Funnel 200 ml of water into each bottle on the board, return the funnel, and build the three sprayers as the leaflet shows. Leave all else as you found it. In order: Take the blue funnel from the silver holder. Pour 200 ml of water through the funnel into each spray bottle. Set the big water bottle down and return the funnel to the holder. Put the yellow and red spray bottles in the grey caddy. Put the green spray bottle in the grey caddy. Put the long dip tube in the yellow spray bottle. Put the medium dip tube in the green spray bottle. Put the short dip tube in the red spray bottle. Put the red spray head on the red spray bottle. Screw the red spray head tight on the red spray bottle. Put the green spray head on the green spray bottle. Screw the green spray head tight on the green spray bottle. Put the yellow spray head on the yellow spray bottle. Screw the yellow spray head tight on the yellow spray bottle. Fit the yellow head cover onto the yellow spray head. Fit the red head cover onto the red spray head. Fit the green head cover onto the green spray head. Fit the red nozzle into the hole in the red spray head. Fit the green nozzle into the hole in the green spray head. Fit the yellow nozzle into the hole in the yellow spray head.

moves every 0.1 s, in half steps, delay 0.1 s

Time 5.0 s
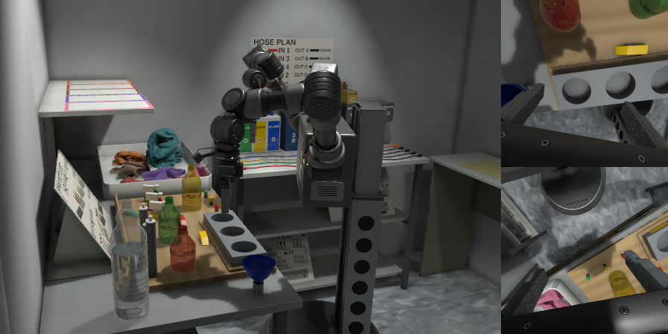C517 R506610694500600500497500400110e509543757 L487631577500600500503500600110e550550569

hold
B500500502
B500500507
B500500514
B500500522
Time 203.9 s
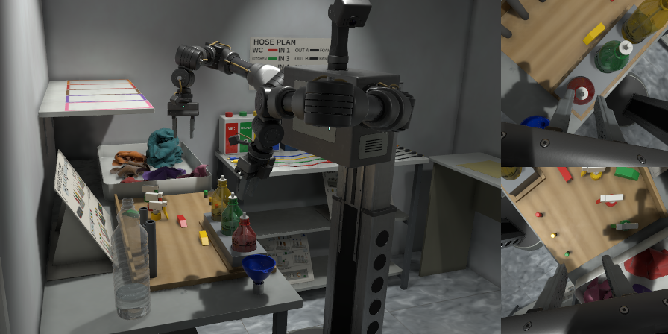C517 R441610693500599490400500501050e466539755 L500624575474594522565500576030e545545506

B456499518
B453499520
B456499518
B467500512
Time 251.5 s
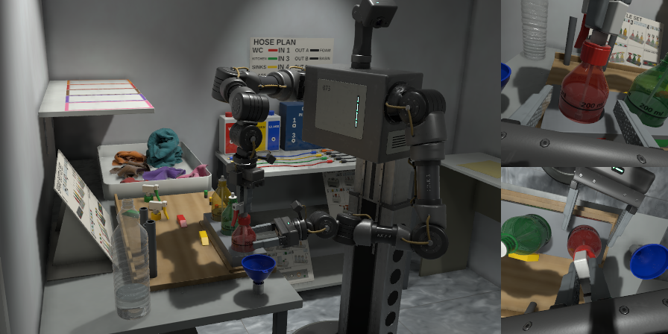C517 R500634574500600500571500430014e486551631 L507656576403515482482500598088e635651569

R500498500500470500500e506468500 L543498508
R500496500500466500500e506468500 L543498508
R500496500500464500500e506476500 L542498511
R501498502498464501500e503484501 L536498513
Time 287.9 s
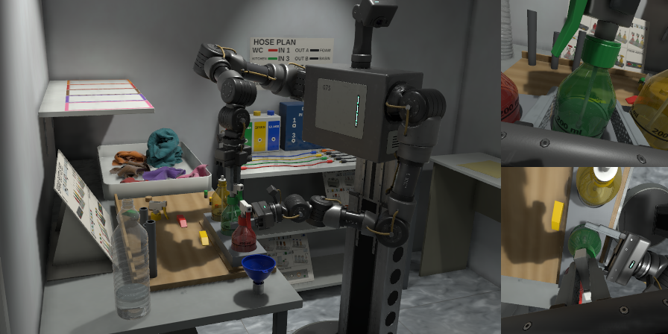C517 R491628602500600499577501564014e470537655 L488654601403514481480500598070e615655596

R501506502501568497500
R501506502501570497500
R501506502501570497500
R501506504501570497500
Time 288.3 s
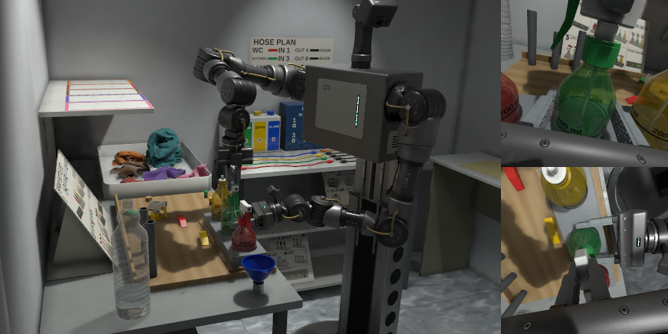C517 R491628602500600499598500522014e469540655 L488654601403514481480500598070e615655596

R501506504501568497500
R501506502501568497500
R503506501501568497500
R503506501499554498500
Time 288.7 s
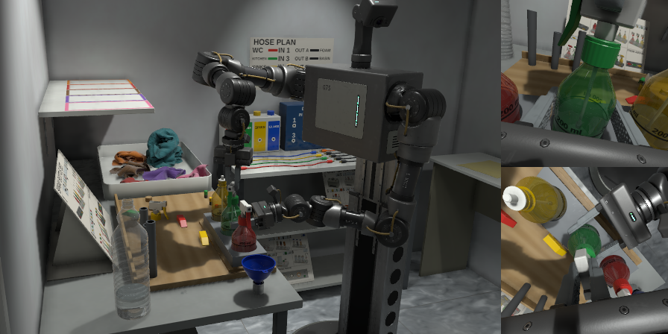C517 R491628602500600500597500474014e468543656 L488654601403514481480500598070e614655596

R503506503499530498500
L500500500
hold
hold
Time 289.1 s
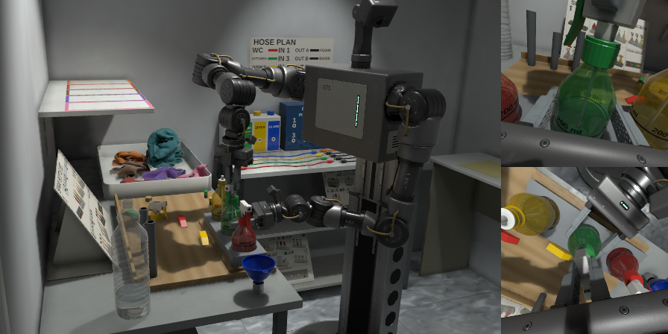C517 R491628602499600499590500457014e468544656 L488654602403513481481500598070e615655596

R503506501501504497500
R503508501501508497500
R503508501501512497500
R503506501499514498500
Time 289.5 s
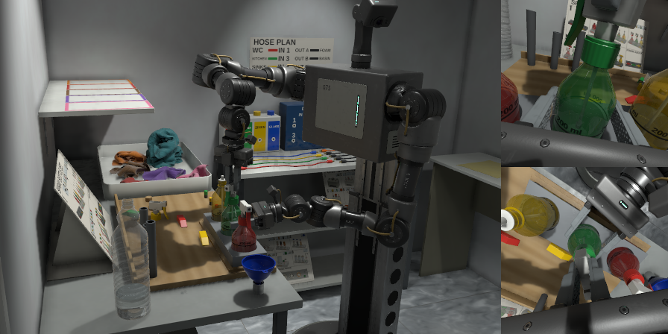C517 R491628602499600500589500454014e468544655 L488654601403514481481500598070e615655596

R503506501499516498500
R503508501499516498500
R503508501499516498500
R503506501499516498500
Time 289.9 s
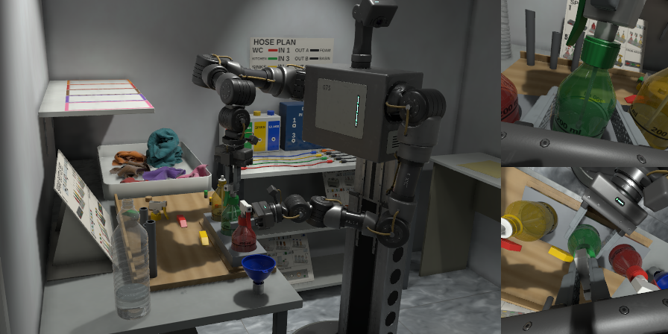C517 R491628602499600500585500447014e468545655 L488654602403514482481500598070e615655595

R500506500499516498500 L499500498500498500506
R500506500499516498500
R500508500499516498500
R500506500499518498500
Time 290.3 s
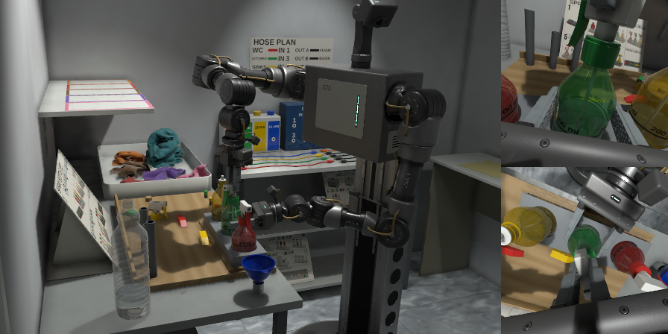C517 R491628602500600500580500440014e467545656 L488654602403514482482500598069e615655595

R500506500499516498500
hold
hold
R500500500500498500500 L500500500500500500500
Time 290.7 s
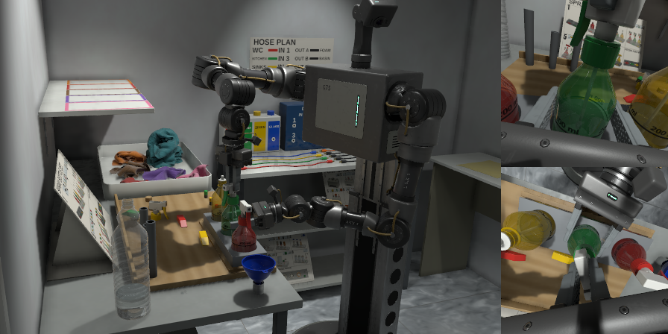C517 R491628602500600500576500435014e467546656 L488654602402514483483500599069e615655595

hold
hold
hold
hold
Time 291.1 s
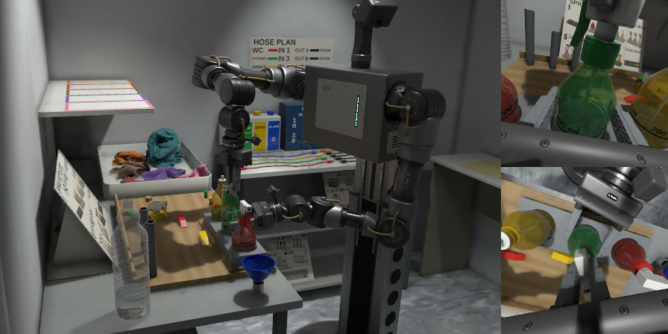C517 R491628602500600500577500436014e467546656 L488654602403514483482500598069e615655595

L500500500500500500519
hold
hold
hold
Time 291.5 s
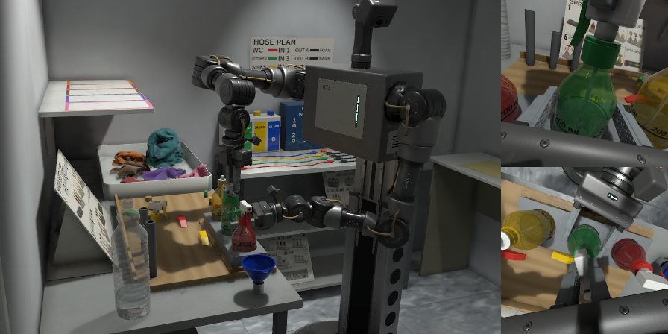C517 R491628602500600500577500436014e467546656 L488654602403514482482500598083e615655595

hold
hold
hold
hold
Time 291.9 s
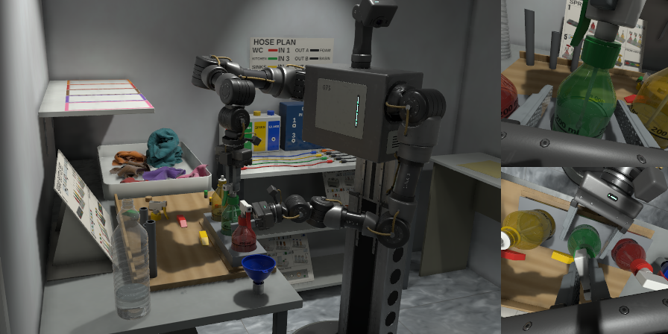C517 R491628602500600500577500436014e467546656 L488654602403514483482500598088e615655595

R500500500 L505500502
Re504488499 L510500503
R499498498 L520500503
R500496500e506478498 L529498505
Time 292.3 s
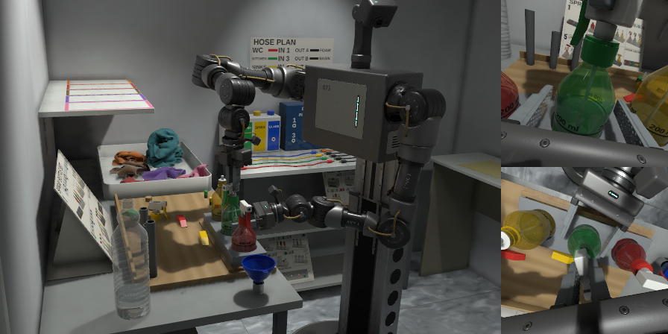C517 R491628602500600500577500436014e468545656 L489654602402514483482500598088e616655595

R502496499500498500500e506476498 L536498506
R502494499500494500500e506476500 L541496507
R501494502500486500500e508474499 L545498507
R500494500500478500500e510466499 L544498506
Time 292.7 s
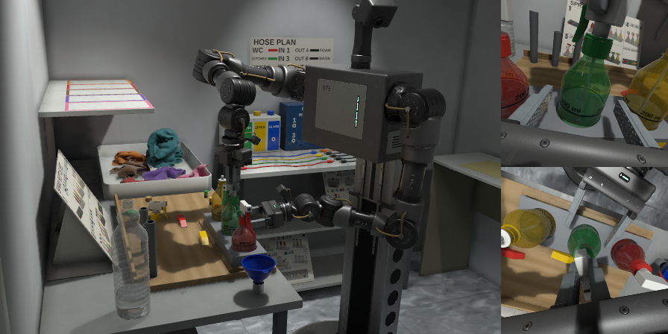C517 R491628602500600500578500438014e469541655 L497653603403514483482500598088e622655595

R500494500500470500500e511462496 L543496508
R500498500500466500500e509474497 L543496508
R500498500500464500500 L540498511
R500498500500462500500 L534498513500502500500
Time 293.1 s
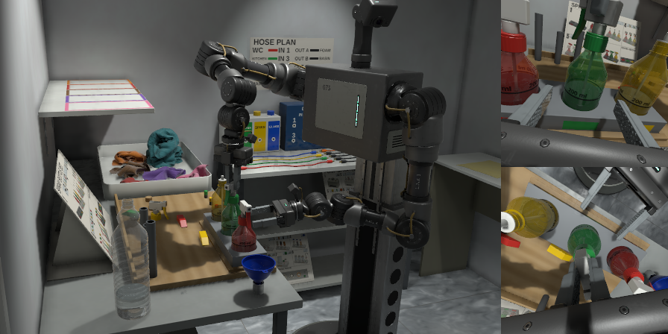C517 R491627602500600500590500456014e470535655 L506653605402514483482500598088e630655596

R500496500500462500500 L521496522
R500498500500462500500 L509496531500504500500
R500498500500464500500 L494494542500504500500
R500500500500464500500 L486496550500506500500
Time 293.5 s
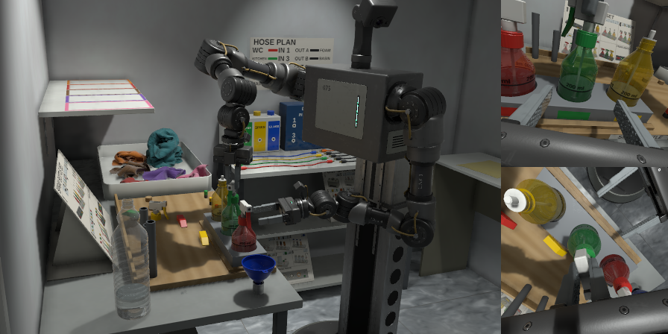C517 R491627602501600500598499482014e471533655 L509652610402514485485500599088e635655598

R500498500500464500500 L479496554500506500500
R500498500498462501500 L479498554500506500500
R500498500498462501500 L478496552500506500500
R501498502500464500500 L479498550500506500500
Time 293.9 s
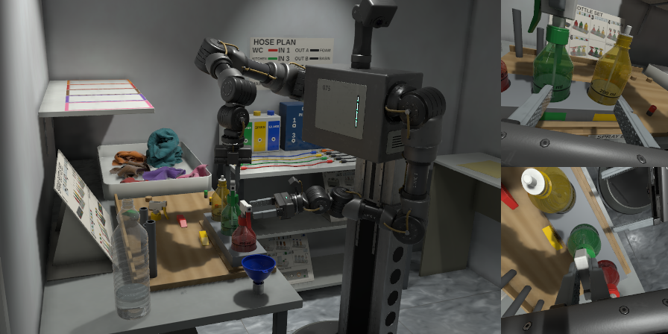C517 R491627602500600499600500508014e471533655 L505651620402514488488500599088e631655605

R501498502503468501500 L482498545500506500500
R502498499501472502500 L486498539
R502498499500480500500 L490498527500504500500
R503498501500486500500 L494498519
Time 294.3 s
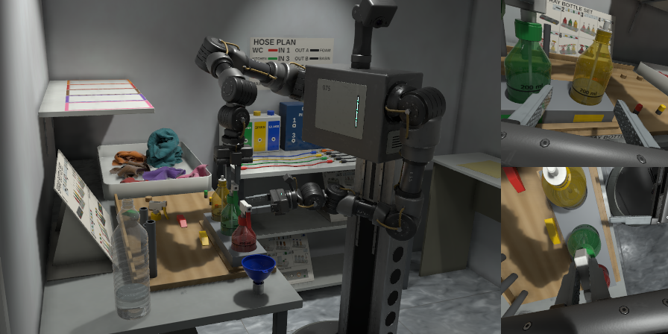C517 R491627602500600500595500530014e472532654 L501651630401514492492500600088e626654611

L497498510
R500498500
hold
hold
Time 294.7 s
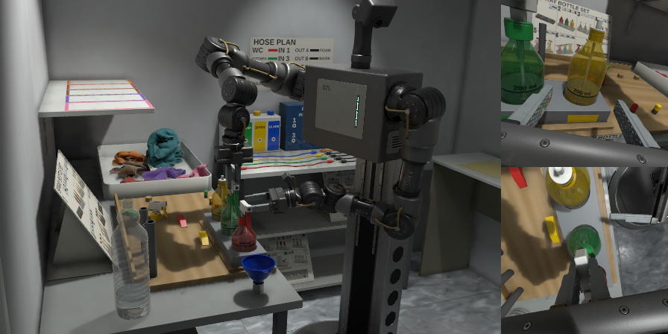C517 R491627602500600500594500533014e472532654 L501651631401514493493500600088e626654611

hold
R500500500
R502502499
R502504499500500500536
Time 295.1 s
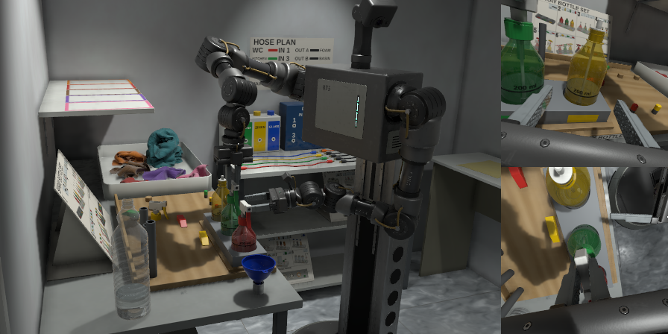C517 R491627602500600500594500533014e472532654 L501651631401514493493500600088e626654611

hold
hold
hold
hold
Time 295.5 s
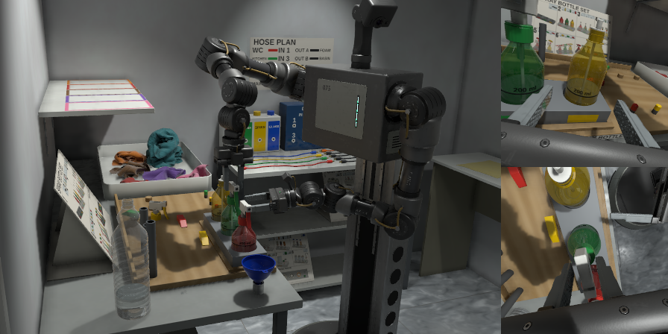C517 R491628602500600500594500533039e472532654 L501651631401514493493500600088e626654611

hold
hold
hold
R501496502
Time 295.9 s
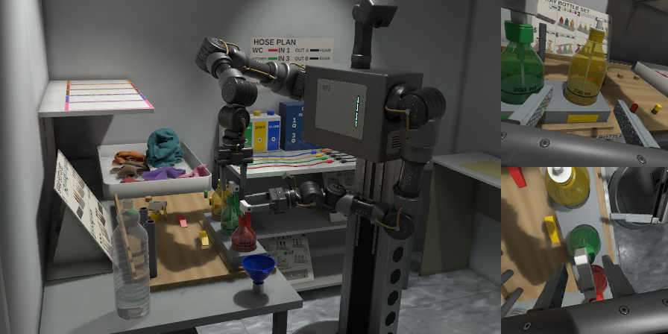C517 R491628602500600500594500533050e472532654 L501651631401514493493500600088e626654611

R501490502
R500480500
R500474500
R498466501500498500500
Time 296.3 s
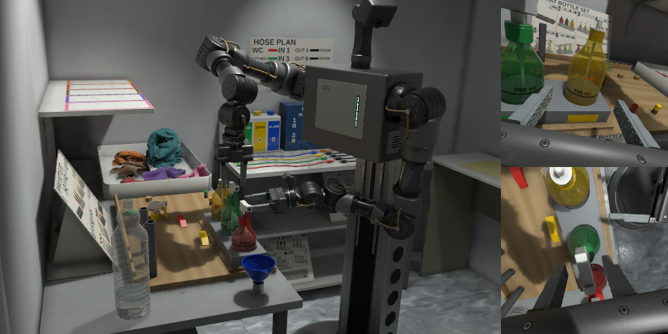C517 R491625602500600500594500533050e472531655 L501651631401514493493500600088e626654611

R495462504
R488462508503494501500
R481470513505492502500
R470478517508486504500
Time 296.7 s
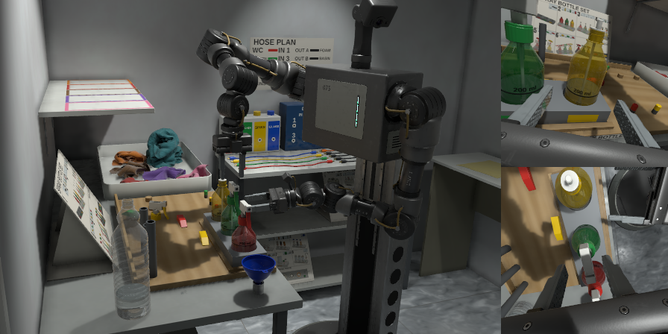C517 R489618603499600501593500536050e473526657 L501651631401514493493500600088e626654611

R461488522510484505500
R451496530511480507500
R446504534512476509500
R446508538513474508500
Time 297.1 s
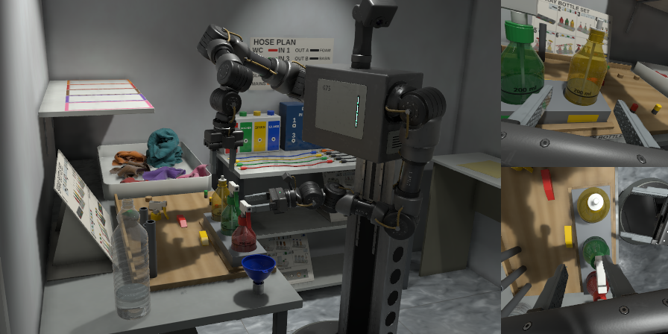C517 R481616608495600507588501547050e473523659 L501651631401514493493500600088e626654611

R448508538513474508500
R448510538514474510500e503490503
R446512538512474511500
R446516538512474511500
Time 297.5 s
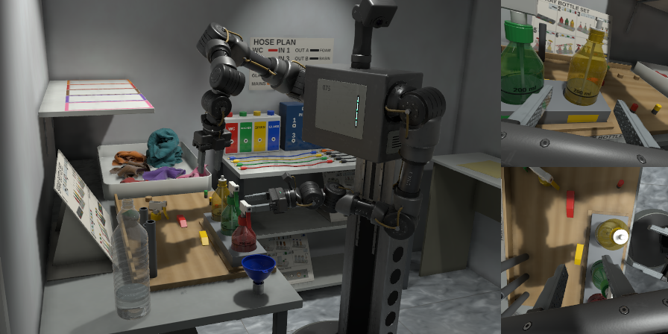C517 R470618616487598515578501563050e473522660 L501651631401514493493500600088e626654611

R446524540510474509500
R448530539508472510500
R450532539508472512500
R450534539507472513500
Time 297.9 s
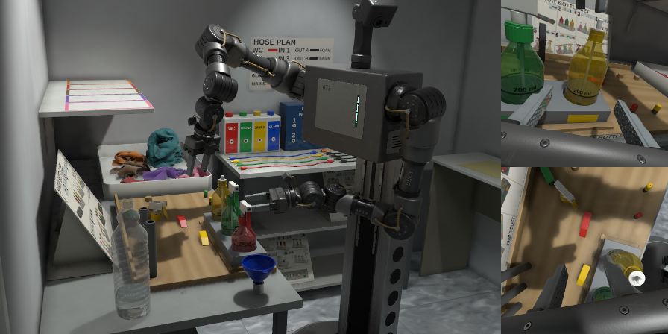C517 R459623624478596518564501577050e471523662 L501651631401514493493500600088e626654611

R448536539507474513500e485514518
R447538542506472511500e479520524
R446538540506472511500e471534533
R446538540506472511500e468544541
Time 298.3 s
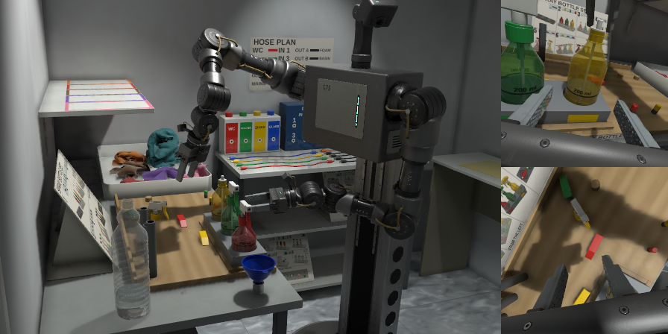C517 R447631632465592516546502589050e466528668 L501651631401514493493500600088e626654611

R446538540506474511500e467550545
R449536537504474511500e473542543
R453536536504476511500e475542545
R458538532503478509500e475548545
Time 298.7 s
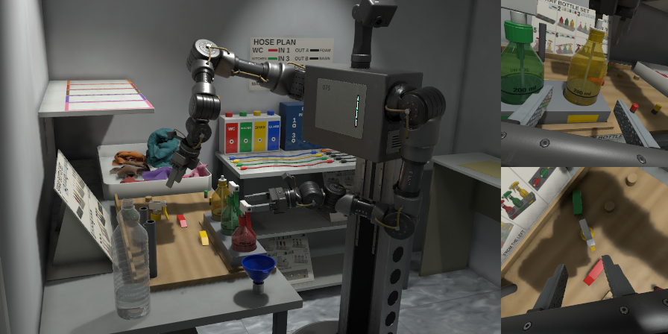C517 R438638639457590513531501595050e462535674 L501651631401514493493500600088e626654611

R463538528503484508500e477554544 Le498500494
R467538522502488506500e483552536
R472534516501492504500e488542526
R480524509
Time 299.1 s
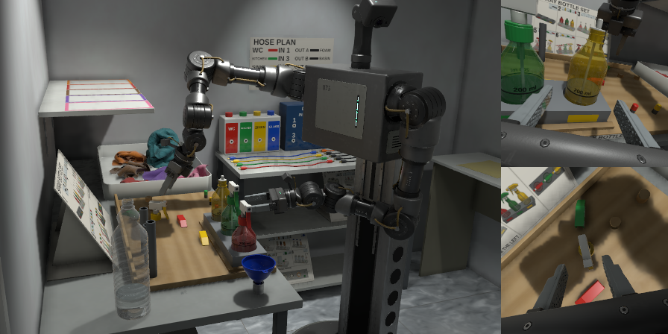C517 R430646645452587510520500598050e457546683 L501651631401514493493500600088e625654611

R487520505
R492516503 L502502499
R494508500e498516505
R496504499
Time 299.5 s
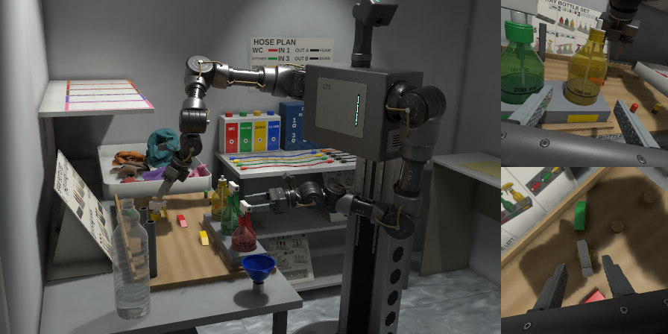C517 R427650646452587510519500598050e456550685 L501651631401514493493500600088e625653610

hold
hold
hold
hold
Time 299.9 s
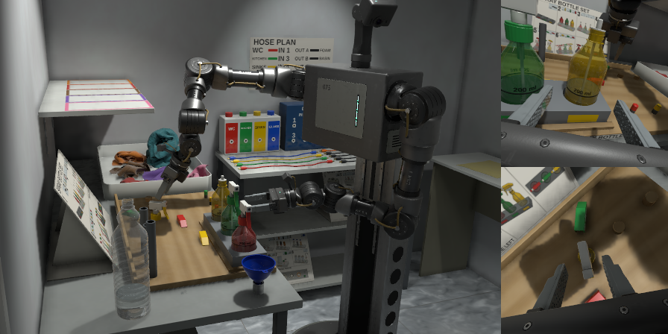C517 R427650646452587509519500598050e456551686 L501651631401514493493500600088e625654611

hold
R501502502
R499506503500500500503
R492512503
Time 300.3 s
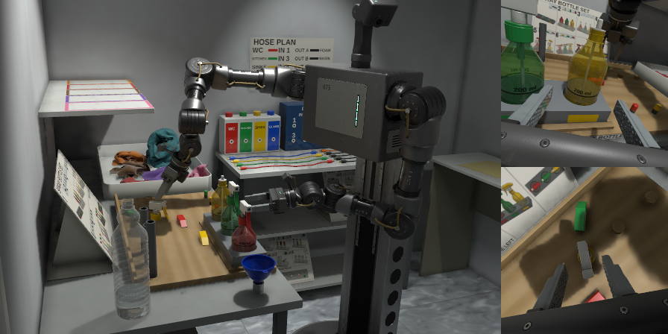C517 R427650646452587509519500598050e456551686 L501651631401514493493500600088e625654611

R488518502501500502495e498524505
R486522503
R487526505500500500490
R484526503e496528508
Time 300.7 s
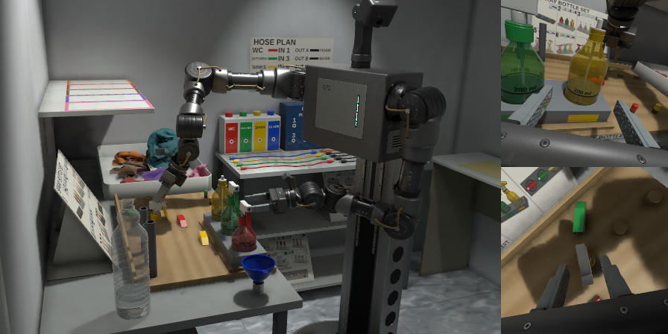C517 R424655647451587510520500598043e456556687 L501651631401514493493500600088e625654611

R486528503500500500497e496538512
R488526502
R488522502
R492514501
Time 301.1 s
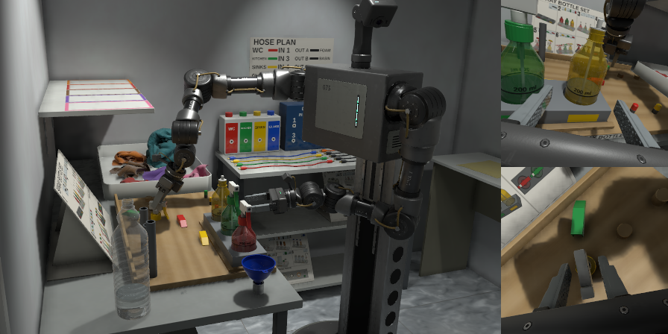C517 R422660647451587510520500598040e455561688 L501651631401514493493500600088e625654611

R496510501
hold
hold
R500500500
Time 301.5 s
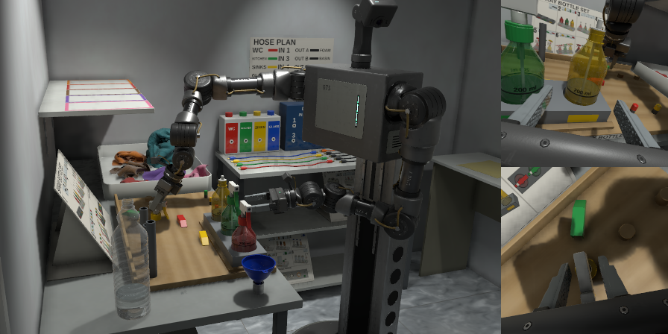C517 R421662647451587510519500598040e455563688 L501651631401514493493500600088e625654611

hold
hold
R500500500500500500460
hold
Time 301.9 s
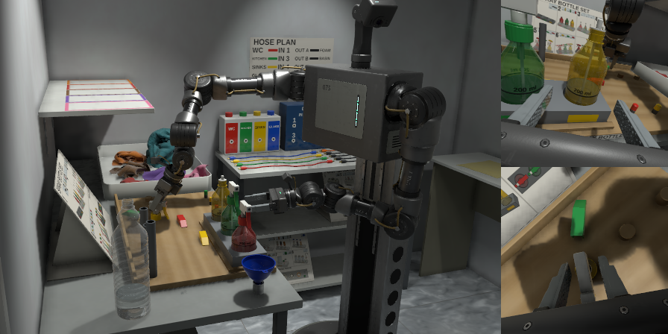C517 R421662647451587510520500598040e455563688 L501651631401514493493500600088e625654611

hold
hold
hold
hold
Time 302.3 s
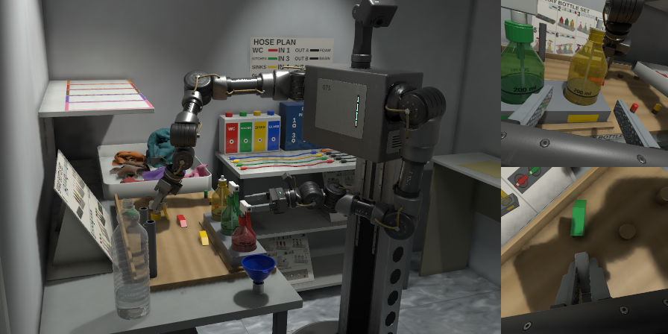C517 R421662647451587510519500598014e455563688 L501651631401514493493500600088e625654611

hold
hold
R502496499
R501494497
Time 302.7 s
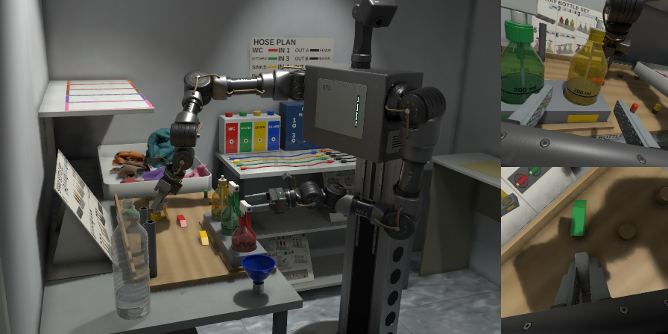C517 R421662647451587510519500598014e455563688 L501651631401514493493500600088e625654611

R499490498
R499486498
R502478499
R504472499500498500500
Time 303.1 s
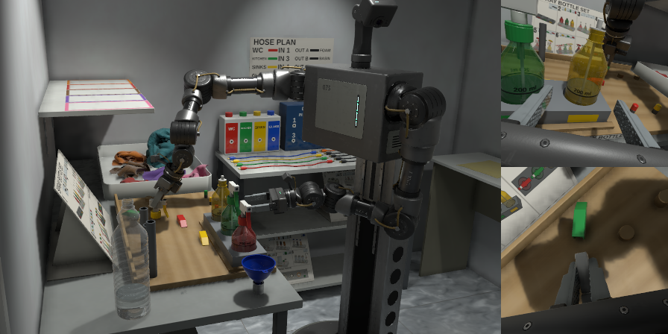C517 R421659647451587510519500598014e455561688 L501651631401514493493500600088e625654611

R509464497500496500500
R513454495500494500500
R520446495502492499500
R524440496502490499500
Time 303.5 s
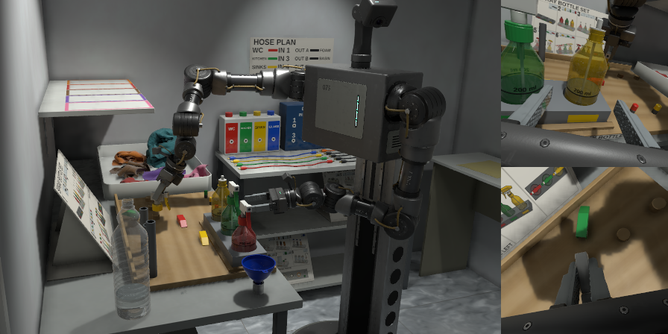C517 R423652646451587508516500599014e455557690 L501651631401514493493500600088e625654611

R530434494500488500500
R535430490500486500500
R538432487500480500500e507442508
R539438484502478499500e511432500
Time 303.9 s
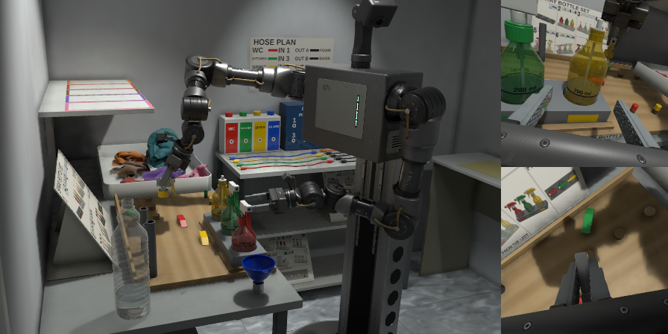C517 R429638645450587503507500600014e455549693 L501651631401514493493500600088e625654611

R541442483502474499500e512436504
R545446484500472500500e510450511
R543448485500470500500
R541450485500470500500
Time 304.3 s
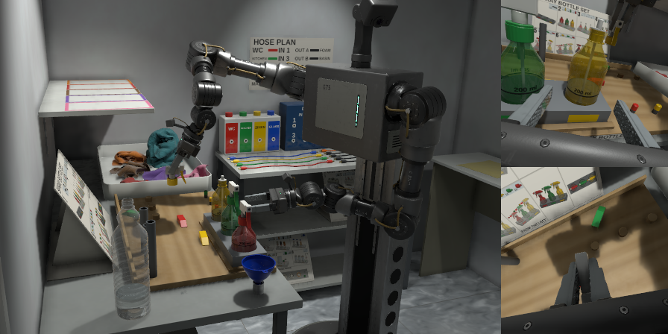C517 R438626641450586494488500599014e457537694 L501651631401514493493500600088e625654611

R543452485501470497500
R545454484499468498500
R545458484500468500500
R545462484500468500500
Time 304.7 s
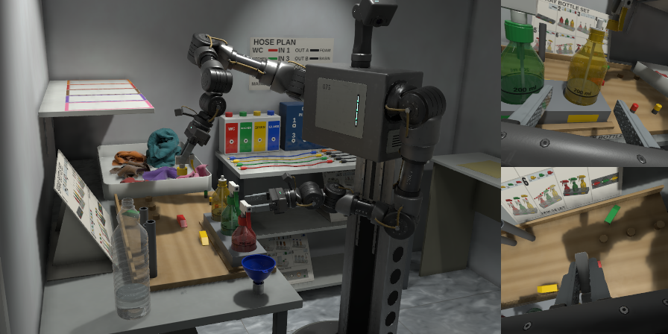C517 R447617638453587483466500594014e459530699 L501651631401514493493500600088e625654610

R545470484502470499500
R545478484500470500500
R547486483500468500500
R547492483499468498500e504494511
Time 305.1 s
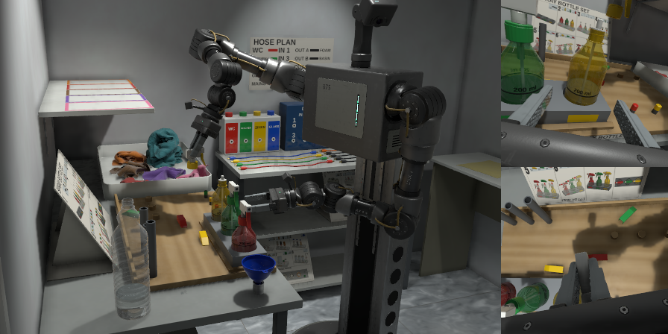C517 R456611635457586474447499585014e460526701 L501651631401514493493500600088e625654610

R547496483499468498500
R546498486500468500500
R548500485500468500500
R547500483500468500500
